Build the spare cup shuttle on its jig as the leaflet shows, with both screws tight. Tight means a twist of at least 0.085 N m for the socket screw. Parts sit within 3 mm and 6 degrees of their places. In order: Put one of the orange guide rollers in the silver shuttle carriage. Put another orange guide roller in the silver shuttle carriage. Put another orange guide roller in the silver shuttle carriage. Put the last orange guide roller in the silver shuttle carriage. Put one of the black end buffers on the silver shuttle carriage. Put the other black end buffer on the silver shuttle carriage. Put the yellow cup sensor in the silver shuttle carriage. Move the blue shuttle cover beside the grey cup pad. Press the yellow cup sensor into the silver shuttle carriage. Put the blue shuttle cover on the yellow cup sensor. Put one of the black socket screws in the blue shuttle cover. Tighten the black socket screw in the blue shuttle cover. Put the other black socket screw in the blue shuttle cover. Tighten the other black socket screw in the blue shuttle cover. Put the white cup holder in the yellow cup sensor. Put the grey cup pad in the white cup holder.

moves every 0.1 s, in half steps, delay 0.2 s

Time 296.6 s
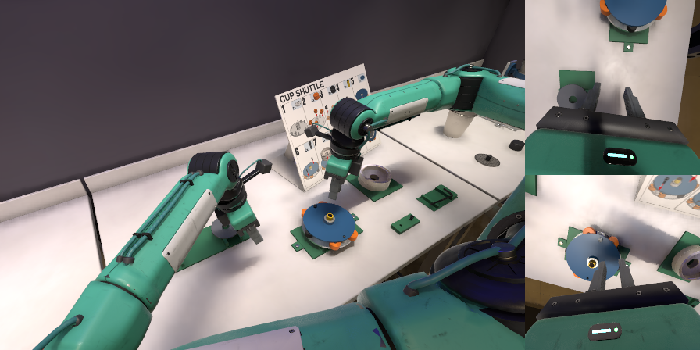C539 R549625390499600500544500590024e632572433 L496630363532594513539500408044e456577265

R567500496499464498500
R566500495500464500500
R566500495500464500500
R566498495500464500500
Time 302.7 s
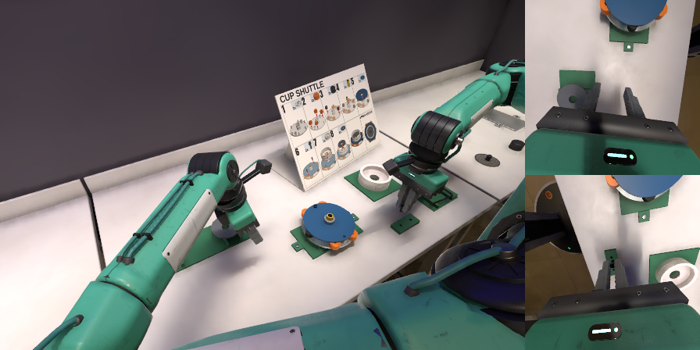C539 R587628380500600500449501586009e662570438 L496630363532594513539500408044e456577265

R439494473
R441494472
R442494471
R442492471
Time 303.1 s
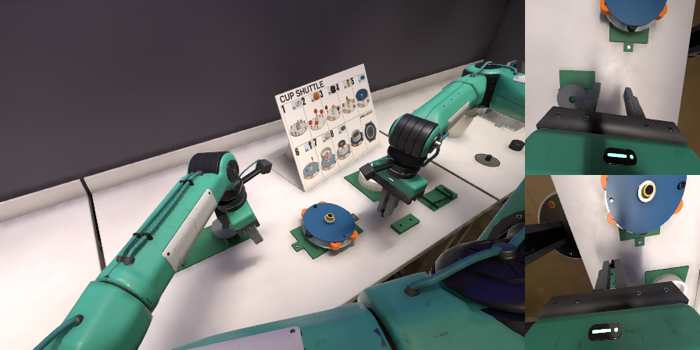C539 R573627375501600500449500586009e645571436 L496630363532594513539500408044e456576265

R444492473
R446496476
R451500480
R460510483
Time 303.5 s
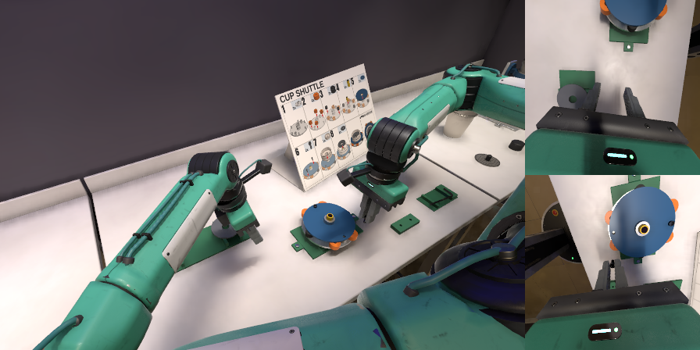C539 R561626369501600500449501586009e631571432 L496630363532594513539500408044e456577265

R471520488
R483524492
R492522496
R496514498
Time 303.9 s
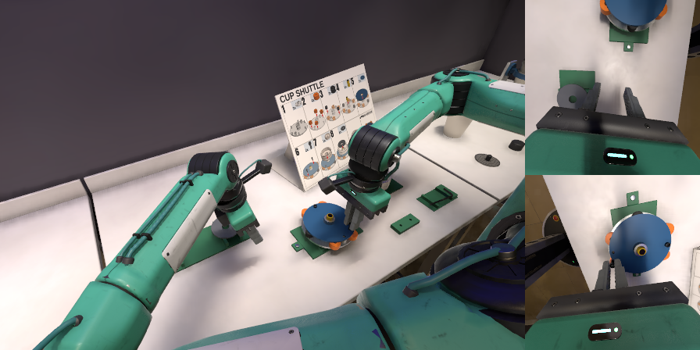C539 R552629366500600500449500586009e622573429 L496630363532594513539500408044e456577265

R497508499
hold
hold
hold
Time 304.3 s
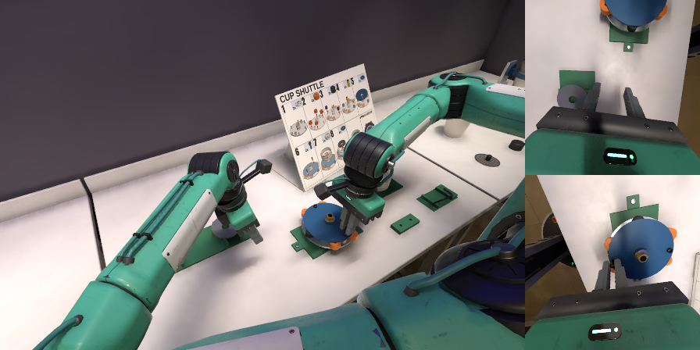C539 R551632366500600500449500586009e620575428 L496630363532594513539500408044e456577265

R504500499
R503502501
R502504499
R502504499
hold
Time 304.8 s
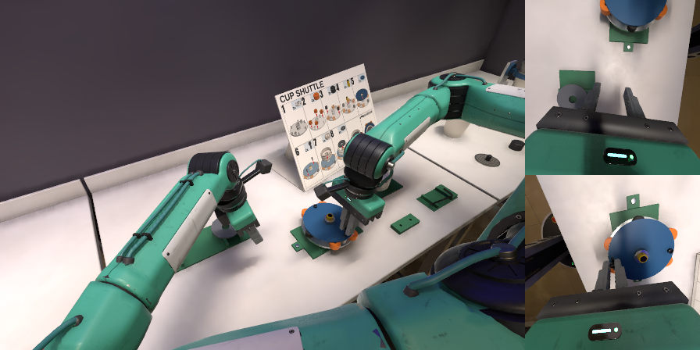C539 R551632366500600500449500586009e621575428 L496630363532594513539500408044e456577265

R502502499
R502504499
R503504498
R503504498
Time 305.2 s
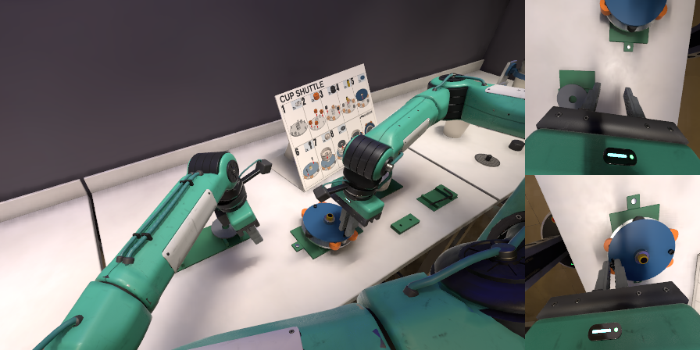C539 R551633366500600500449500586009e620575428 L496630363532594513539500408044e456577265

hold
R503504501
R503504501
hold
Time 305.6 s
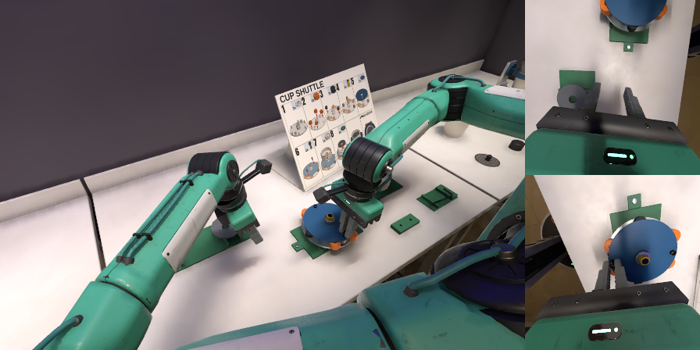C539 R551634366500600500449500586009e620576427 L496630363532594513539500408044e456577265

R503502498
R503504498
hold
R502502499
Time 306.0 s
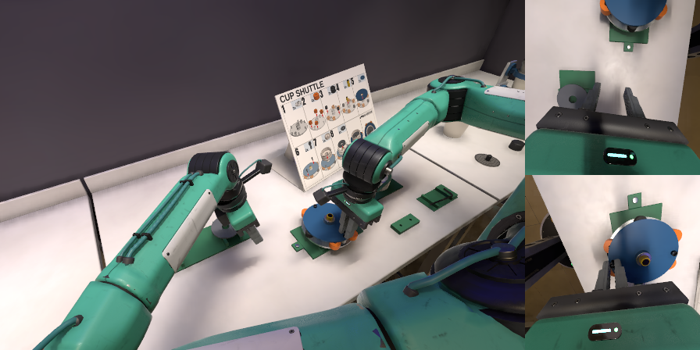C539 R551635366500600500449500586009e621577427 L496630363532594513539500408044e456577265

hold
hold
R503500501
R503502501
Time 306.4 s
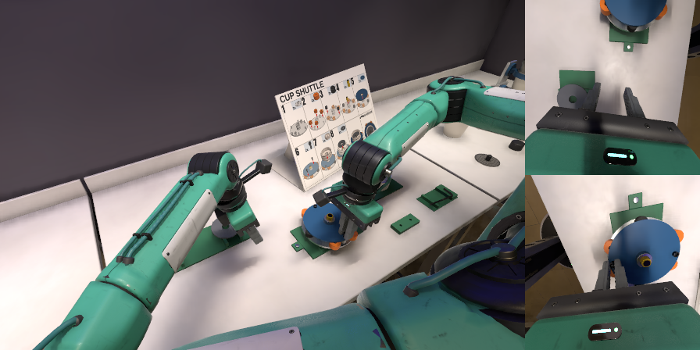C539 R551636366500600500449500586009e621577427 L496630363532594513539500408044e456577265

hold
R503500498
R503500498
R502502499
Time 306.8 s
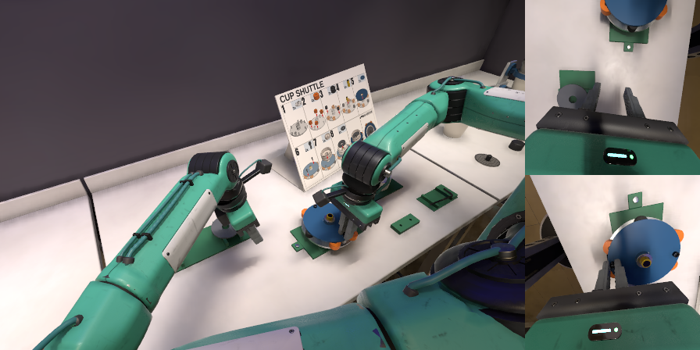C539 R551637366500600500449500586009e621577427 L496630363532594513539500408044e456577265

hold
R502498499
hold
hold
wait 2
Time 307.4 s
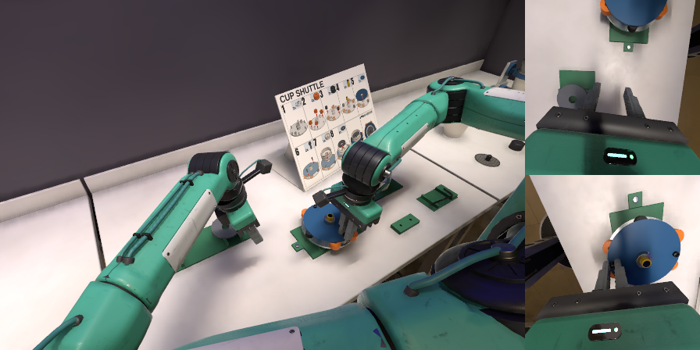C539 R551637366500600500449500586009e621577427 L496630363532594513539500408044e456577265

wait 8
R502498499501504502500
R502498499501516502500
R502498499500526500500
R502498499500530500500
R502498499500532500500
R502498499498532501500
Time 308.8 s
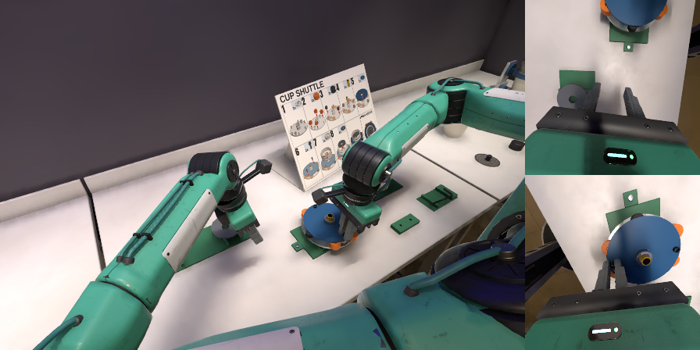C539 R551637366500600500458500591009e621578427 L496630363532594513539500408044e456577265

R502498499498532501500
R502498499501530502500
R502498499501530502500
R502498499500532500500
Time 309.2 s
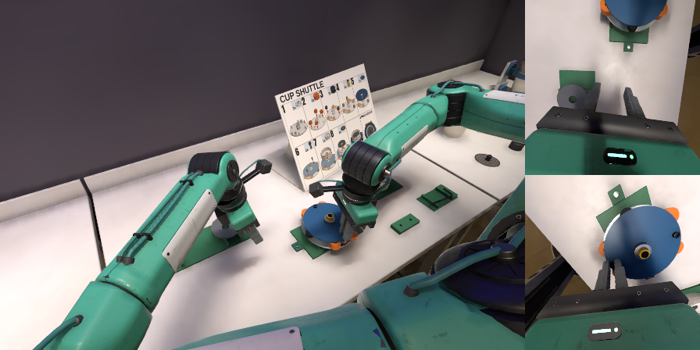C539 R551637366500600499480501598009e621580427 L496630363532594513539500408044e456577265

R502498499500532500500
R502498499500532500500
R502498499500530500500
R502498499500530500500
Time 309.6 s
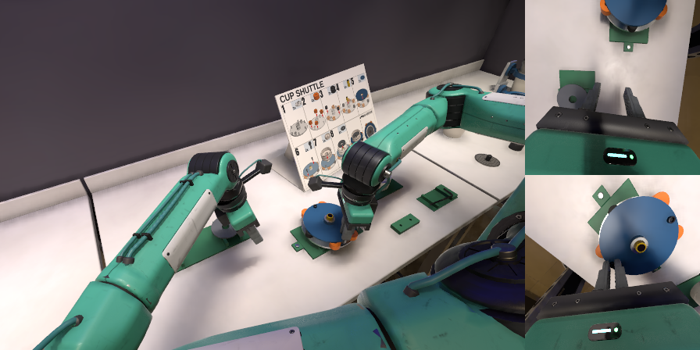C539 R551637366500600500503500600009e621581427 L496630363532594513539500408044e456577265

R502498499500532500500
R502498499500532500500
R502498499501530502500
R502498499501530502500
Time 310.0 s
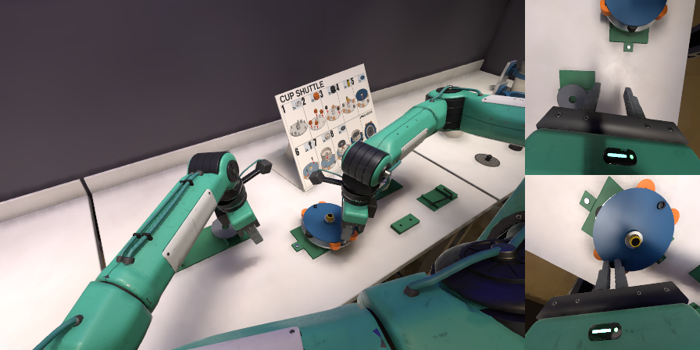C539 R551637366500600500526500596009e622583426 L496630363532594513539500408044e456577265

R502498499500528500500
R502498499500516500500
hold
hold
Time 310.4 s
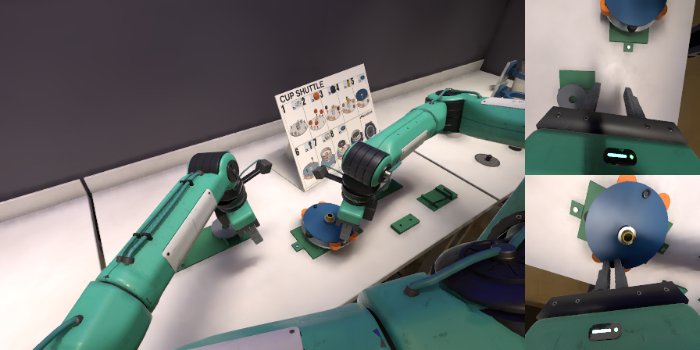C539 R551637366500600500545500589009e622585426 L496630363532594513539500408044e456577265

R502498499500510500500
R502498499500540500500
R502498499498568501500
R502498499499578503500
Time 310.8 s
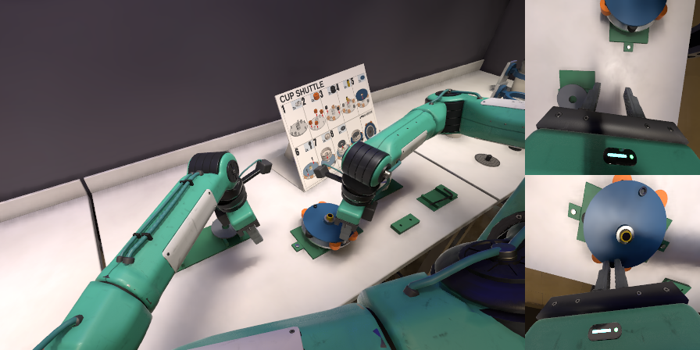C539 R551637366500600500551500586009e622585426 L496630363532594513539500408044e456577265

R502498499501580502500
R502498499500582500500
R502498499500582500500
R502498499500580500500
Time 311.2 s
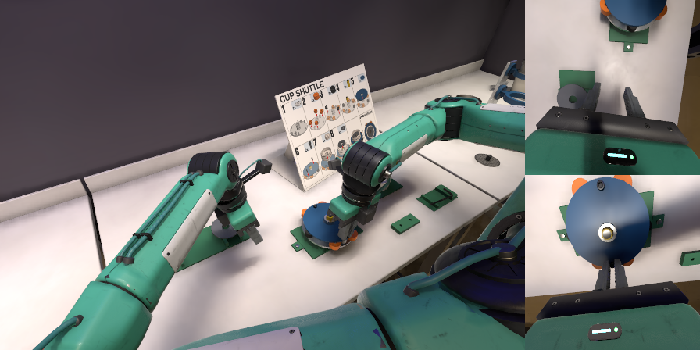C539 R551637366499600500588500548009e623590425 L496630363532594513539500408044e456577265

R502498499500580500500
R502498499500582500500
R502498499500580500500
R503498501500558500500
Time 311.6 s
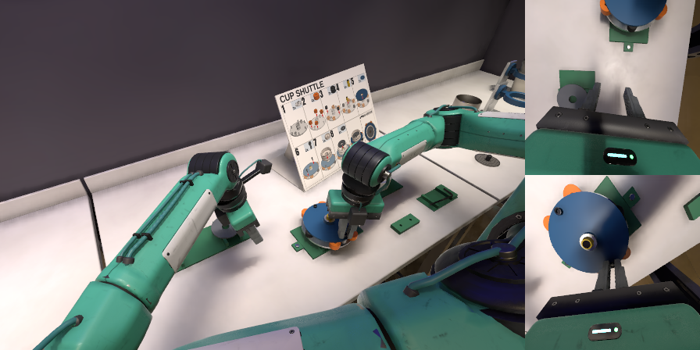C539 R551637366500600500600500497009e623595423 L496630363532594513539500408044e456577265

hold
hold
R502498499500500500507
hold
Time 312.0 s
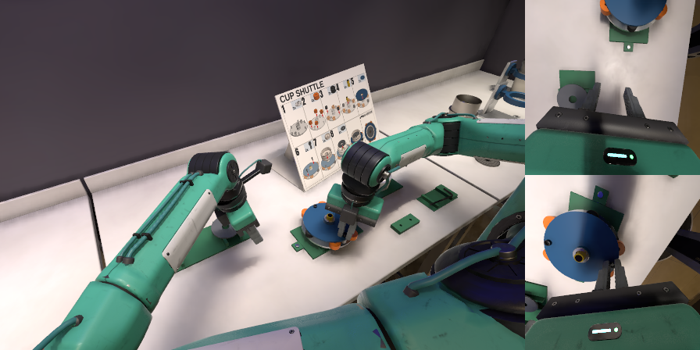C539 R551637366500600500587500451009e624599421 L496630363532594513539500408044e456577265

hold
hold
hold
R504498499500484500500
R504498499500440500500
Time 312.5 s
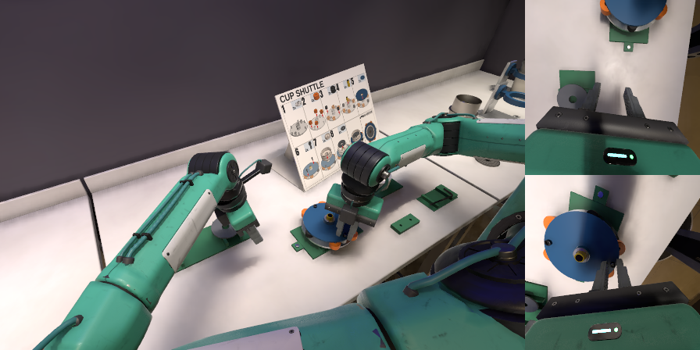C539 R550637366500600500587500451016e623599421 L496630363532594513539500408044e456577265

R503498501500400500500
R503498501501382502500
R503500501501378502500
R503498498500378500500
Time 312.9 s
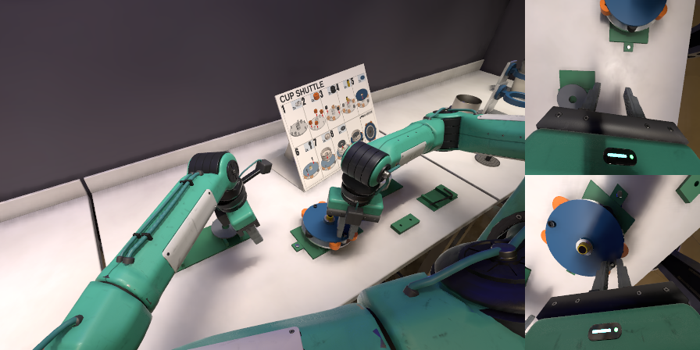C539 R551637366500600500599500489016e623595422 L496630363532594513539500408044e456577265

R502498499500378500500
R502498499500378500500
R502498499500378500500
R503498498500378500500
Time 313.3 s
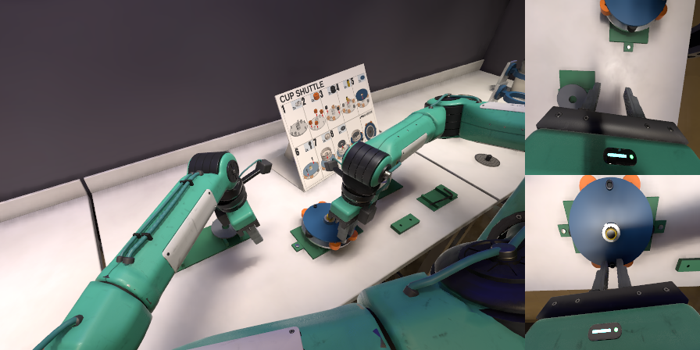C539 R551637366500600500571500571016e622587425 L496630363532594513539500408044e456577265

R503498498500378500500
R503498498500378500500
R503498501500378500500
R501498502498378501500
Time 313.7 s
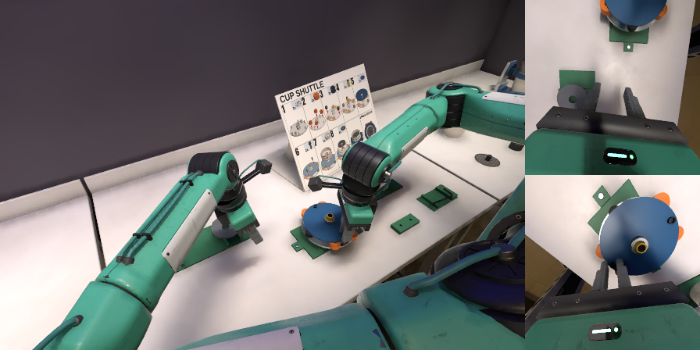C539 R551637366500600500489500599016e621580427 L496630363532594513539500408044e456577265

R503498501500394500500
R502498499500438500500
hold
hold
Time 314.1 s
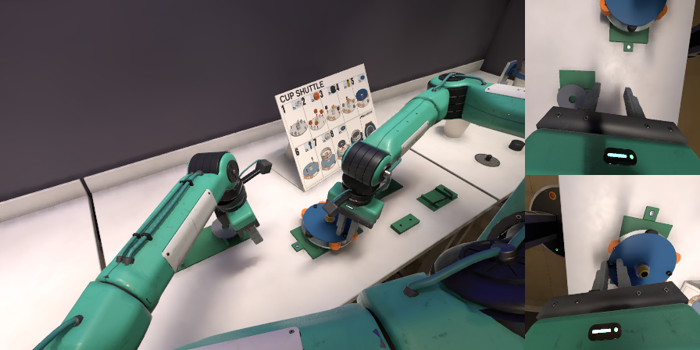C539 R551637366500600500418500557016e620574428 L496630363532594513539500408044e456577265

R504498499
R504498499500500500500
hold
hold
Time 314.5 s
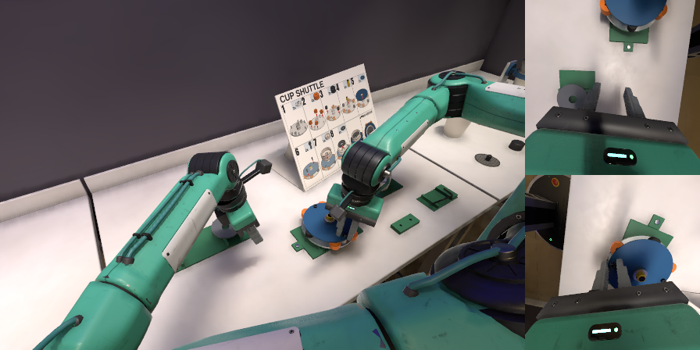C539 R551637366500600500413500549016e620574428 L496630363532594513539500408044e456577265

R502498499500500500496
hold
R502498499500500500497
hold
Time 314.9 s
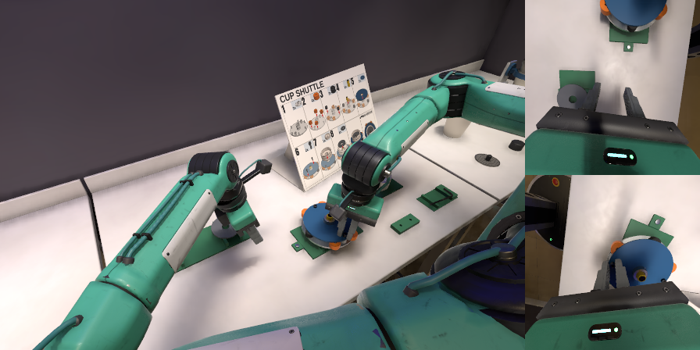C539 R551637366500600500413500549012e620574428 L496630363532594513539500408044e456577265

R503498498500500500497
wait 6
R503498501500510500500
R503498501500540500500
R503498501500568500500
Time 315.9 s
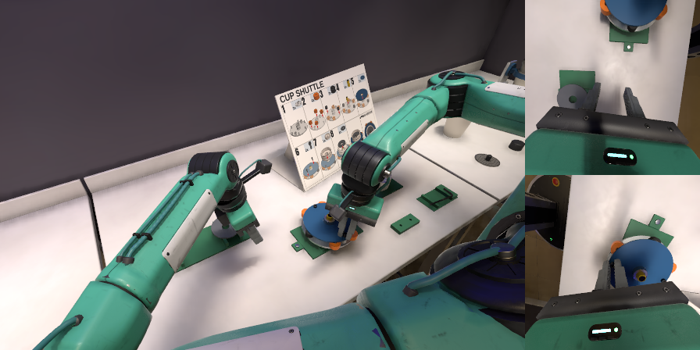C539 R551637366500600500413500549009e620574428 L496630363532594513539500408044e456577265

R502498499500580500500
R502498499501582502500
R502498499501580502500
R503498501500580500500
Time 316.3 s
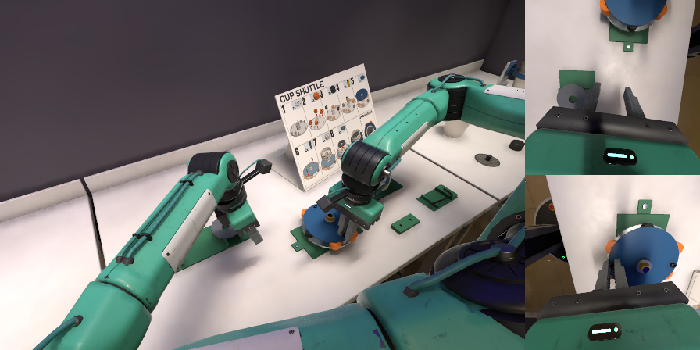C539 R551637366500600500434500575009e620576427 L496630363532594513539500408044e456577265

R503498501498582501500
R503498501500582500500
R504500499500580500500
R502498499500580500500
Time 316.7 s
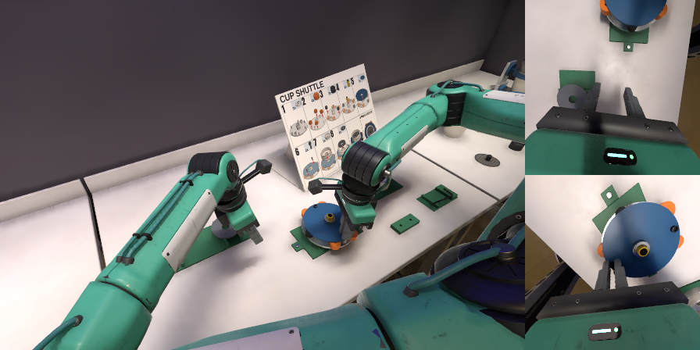C539 R551637366500600500487500599009e621580427 L496630363532594513539500408044e456577265

R503498498500582500500
R503498498500582500500
R503498498500580500500
R503498498500580500500
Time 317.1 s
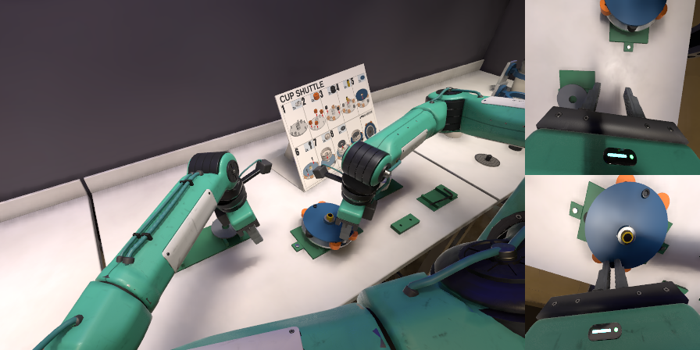C539 R551637366500600500552500585009e622585426 L496630363532594513539500408044e456577265

R503498498500582500500
R503498498500582500500
R502498499500580500500
R502498499500580500500
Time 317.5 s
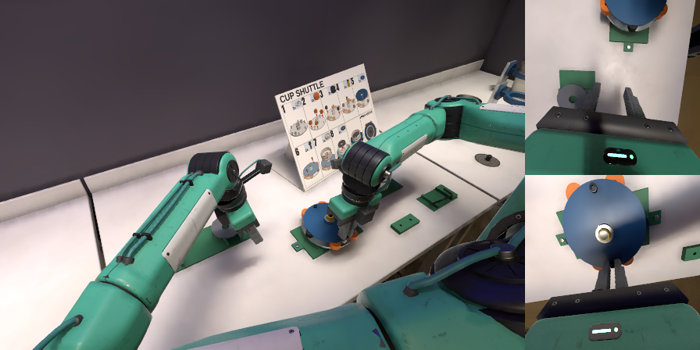C539 R551637366500600500591500541009e623590425 L496630363532594513539500408044e456577265

R502498499500580500500
R504498499500582500500
R504498499500570500500
R503498498500540500500
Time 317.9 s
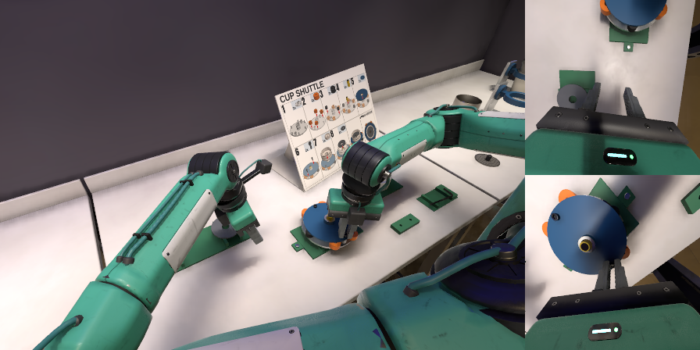C539 R551637366500600500598500482009e623595423 L496630363532594513539500408044e456577265

R502498499500514500500
hold
hold
R502498499500500500508
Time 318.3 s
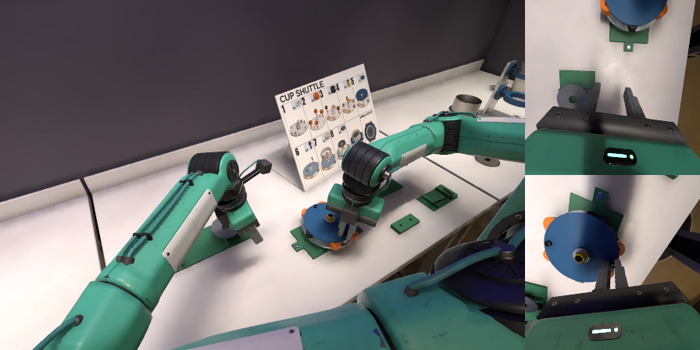C539 R551637366500600500587500451009e624598421 L496630363532594513539500408044e456577265

hold
hold
hold
hold
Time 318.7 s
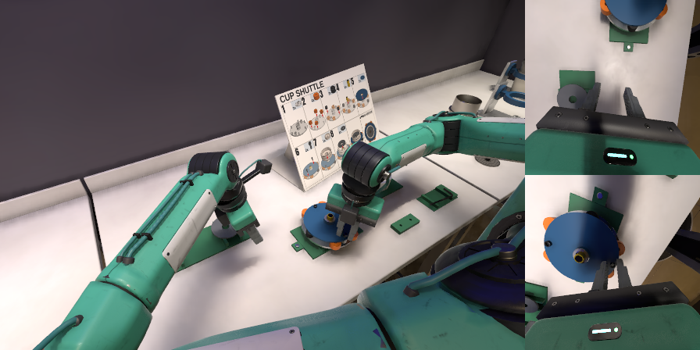C539 R551637366500600500587500451017e623598421 L496630363532594513539500408044e456577265

R504498499500486500500
R504498499500440500500
R502498499500398500500
R502500499501382502500
R502498499501378502500
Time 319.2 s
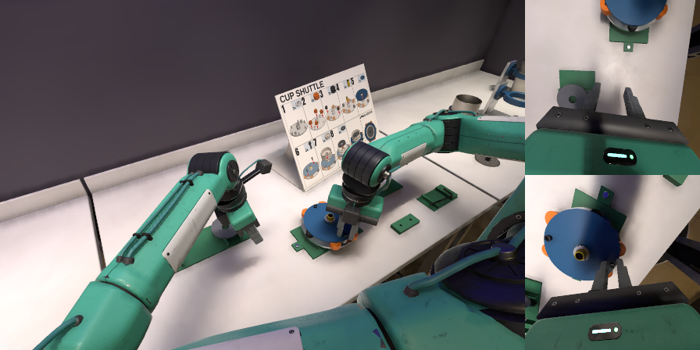C539 R551637366500600500591500459017e623597422 L496630363532594513539500408044e456577265

R502498499500378500500
R502498499500378500500
R503498498500378500500
R503498498500376500500
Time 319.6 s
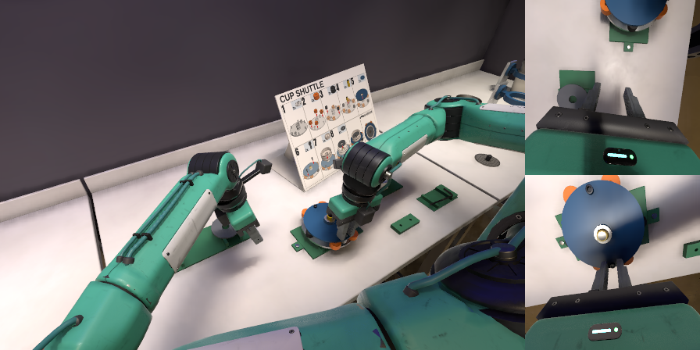C539 R551637366500600501585500553017e622588425 L496630363532594513539500408044e456577265

R502498499500378500500
R503498501500378500500
R503498501498378501500
R502498499500378500500
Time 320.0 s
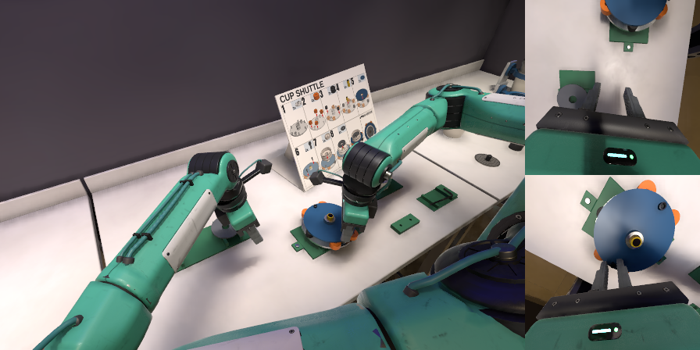C539 R551637366499600500511500599017e621581427 L496630363532594513539500408044e456577265

R502498499500378500500
R503498498500394500500
R503498501500438500500
R504498499500478500500
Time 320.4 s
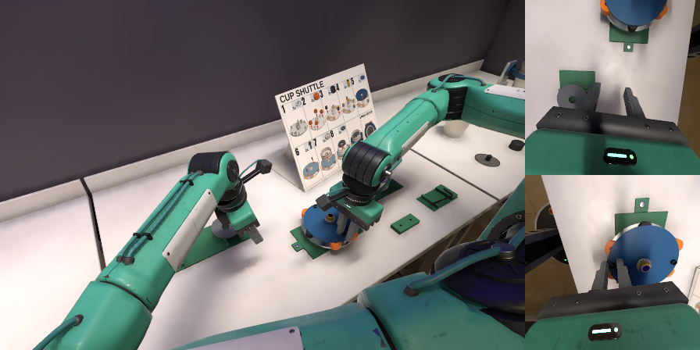C539 R551637366500600500430500571017e620575428 L496630363532594513539500408044e456577265

hold
R502498499
hold
hold
